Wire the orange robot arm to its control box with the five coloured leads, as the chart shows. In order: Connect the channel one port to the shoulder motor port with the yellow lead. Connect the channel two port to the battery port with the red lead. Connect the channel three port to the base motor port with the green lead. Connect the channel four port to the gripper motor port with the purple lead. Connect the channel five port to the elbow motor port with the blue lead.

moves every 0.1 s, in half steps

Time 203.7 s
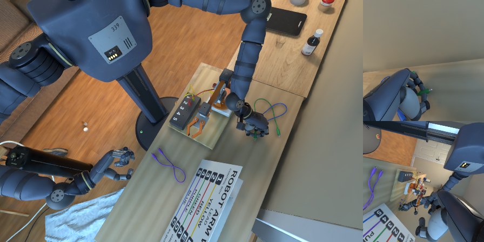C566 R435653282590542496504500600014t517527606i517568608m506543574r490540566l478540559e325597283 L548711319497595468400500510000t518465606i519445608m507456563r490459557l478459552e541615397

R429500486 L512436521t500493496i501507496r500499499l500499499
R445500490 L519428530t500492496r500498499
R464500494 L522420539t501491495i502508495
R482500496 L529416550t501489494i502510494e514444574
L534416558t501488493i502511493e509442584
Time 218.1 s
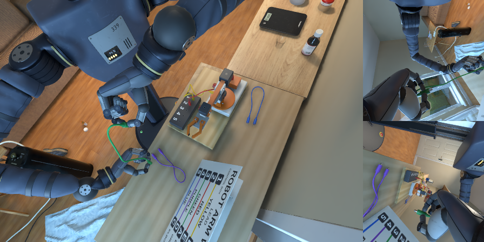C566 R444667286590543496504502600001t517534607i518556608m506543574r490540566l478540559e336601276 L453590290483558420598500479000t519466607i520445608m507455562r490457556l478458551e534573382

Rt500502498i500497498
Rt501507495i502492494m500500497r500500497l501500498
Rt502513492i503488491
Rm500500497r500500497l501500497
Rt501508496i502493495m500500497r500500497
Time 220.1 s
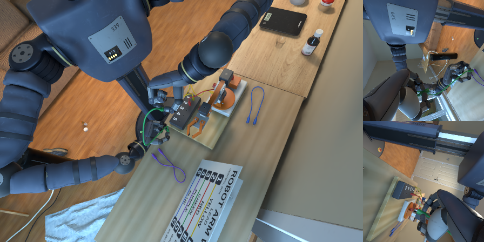C566 R460676321584547527468504595000t518535606i519555608m507545563r490543556l478542551e367607267 L467619313464569438586500450000t520465606i519445608m507455562r490457556l478458551e543593396

R545526602500468502500 L548578574511522495500
R547526600500470502500 L548576576511520493500
R544530594498472504500 L544570573511518493500
R537532581498476504500 L537558565511516495500
R525536561500480502500 L529544550508512497500
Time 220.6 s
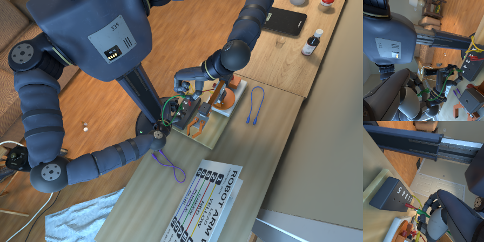C566 R472685348572550548443504582000t518535606i519555608m507545563r490543556l478542551e397614271 L479638334457576451576501435000t520465606i519445608m507455562r490457556l478458551e546601410

R516536540500486500500 L518530534504510496500
R508532521 L508518519t501486493i503513492
R501524508 L501508506502502498500t500491496i502509495
R500514502 Lt500493497i501507496
R500504498
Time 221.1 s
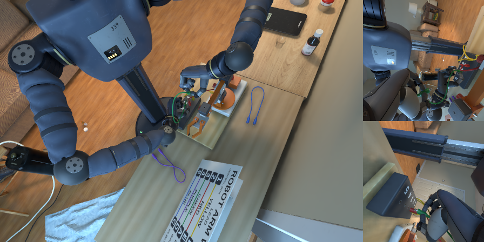C566 R474692354569549552438504578000t518535606i519555608m507545563r490543556l478542551e404620275 L482643339456578455573502431000t519465607i519445609m507455562r490457556l478458551e546603414

hold
Lt500493496
hold
hold
hold
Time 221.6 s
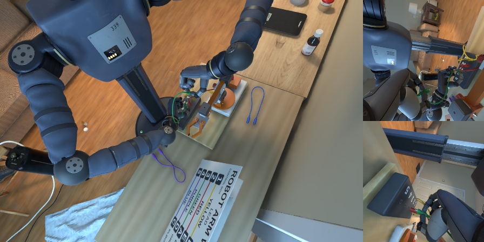C566 R474692354569549552438504578000t518535606i519555608m507545563r490543556l478542551e404620275 L482643339456578455573502431000t519465606i519445608m507455562r490457556l478458551e546603414

R500500500
hold
hold
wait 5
R498506500507498491500t500505498i502493495
R498514498516498482500t500506498i502492495 Lt500492496i502508495
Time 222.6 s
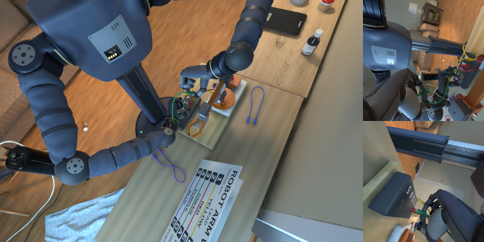C566 R474693354571544555438503578000t518535606i519555608m507545563r490543556l478542551e403622275 L482643339456578455573502431000t519465606i519445608m507455562r490457556l478458551e546603414

R496520496518500480500t500506497
R496520498516502482500
R498518500509502489500 Li501509494
R500514500502500496500
R502512500
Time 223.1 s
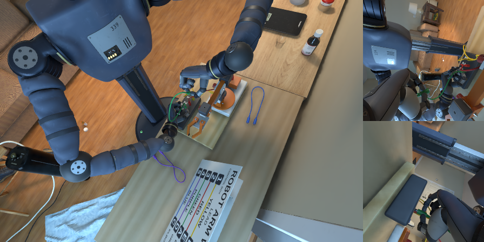C566 R474697354575531558438503579000t517535606i520555608m507545563r490543556l478542551e396634278 L482643339456578455573502431000t519465606i519445608m507455562r490457556l478458551e546603414

R500514498t501507496i501491494
R500516498t502509496i501490493
R500518496t503511495i502488492
R498518496t504512493i502486490 Lt500493496i502507495
R498520498t504514492i503485489
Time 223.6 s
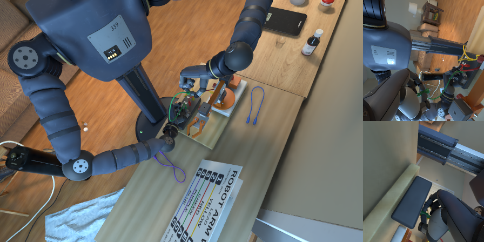C566 R474699354575530558438503579000t516535606i519555608m507545563r490543556l478542551e396636280 L482643339456578455573502431000t519466606i519445608m507455562r490457556l478458551e546603414

R498520498t504516491i504484488 Lt499493497
R498518498
hold
R498510498
hold
hold
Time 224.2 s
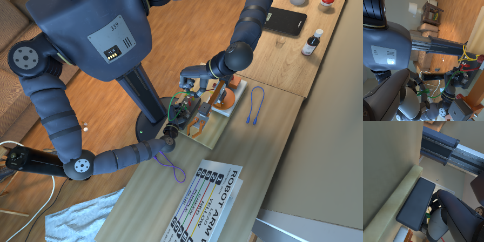C566 R474700354575531558438503579000t515535605i519555608m507545563r490543556l478542551e397637280 L482643339456578455573502431000t518466606i520445608m507455562r490457556l478458551e546603414

hold
hold
R498506498t503508496i502491494 L503504508502506496500
R498502498t500500499i500499500 L506512519505512489500
R498500500t500498500i500501500 L510520533508520479500
R500498500t500497501i500503500 L513528548511530471500
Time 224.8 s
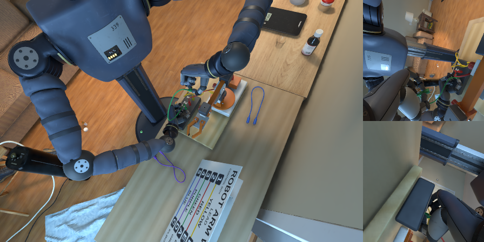C566 R474700354575531558438503579001t515534605i519556608m507545563r490543556l478542551e396636280 L483646343459583462566498425000t518466606i520445608m507455562r490457556l478458551e546601413

Rt500496500i500504500 L515538560512538463500t500492496i500508495
R500498500t500493501i499509499m500499503r500499502l500499501 L516548568511542457500t501490495i501510494m500500501
R493498495t501496500i499507500m500499506r500496504l501497503 L516558568509542453500t501489494i502511493e499488478
R487494490m500500506r500499505l501498505 L513566564506542450500t501487494i501512492e497490470
R478490485500502502500t502501500m500500506r500499503e482484484 L510576557502542450500t502486492i501514490e496506465
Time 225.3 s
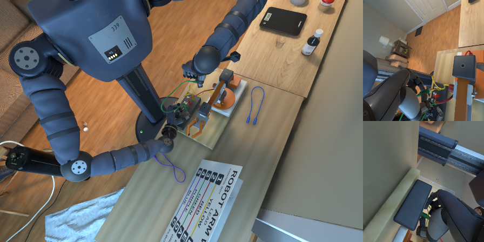C566 R472699352575531558438503579012t516528606i518565608m507544569r490541560l479539555e395636279 L489663363489597480525484405000t518465606i519445608m507455563r490457556l478458551e546599408

R468486480500504504500m500500505r500501504l500500502e472476481 L508584551496542451500t501485492i503515490
R464480484501512508500m500500504r500500504l500500502e458476479 L508590551492540451500
R462478494502522516500 L508594551485540452500
R467474508501534524500r500500502l500500502 L508596551481538454500
R471472521501542530500 L508594551479536457500
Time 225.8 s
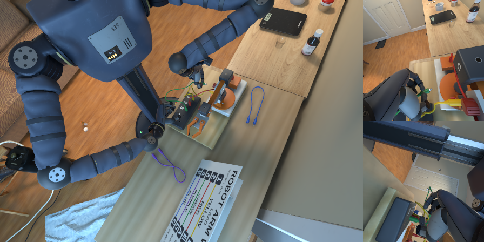C566 R464695350580541545453495588011t517529606i518565608m507544574r490541564l478539557e384629273 L493686375520593468483472406000t518465606i519445608m507455563r490457556l478458551e542610397

R476472530500546534500r500499501l500500502 L509590543478530465500
R480472530502548536500r500499501 L508586533481524474500
R483476528502546534500l501500501 L508574521488514484500e479552490
R485480522501540528500 L507558511495508491500
R488484515500528520500 L506538503
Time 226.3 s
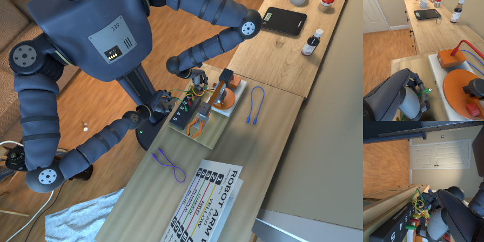C566 R458688357574567510499486599011t517529606i518565608m507544574r490540566l479539559e381623271 L496708382531581450458465416000t518465606i519445609m507455563r490457556l478458551e536627393

R493490509501516512500 L502522498500500500500t501487493i502513491
R497496506499508506500 L500512500t500491496i501509494m500500499
L500504500t500494497i501507495
hold
hold
